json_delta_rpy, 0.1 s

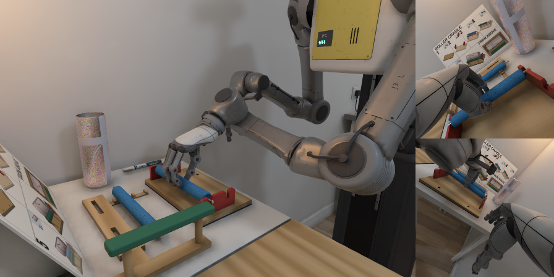R 369 -240 81, 9 3 -100, 93 34 10, 104, tips 9 -10 133, 25 112 135, 7 113 135, -11 113 131. L 537 -15 55, 18 8 -98, -91 -36 -20, 22, tips 16 -33 133, 24 -71 135, 6 -71 135, -11 -70 131. Base. Camera 635 615 351, -25 -93 -28, -97 26 1

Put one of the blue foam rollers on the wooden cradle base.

{"left": {"position": {"x": 0.0, "y": 0.5, "z": -1.4}, "grip": 0.07}}
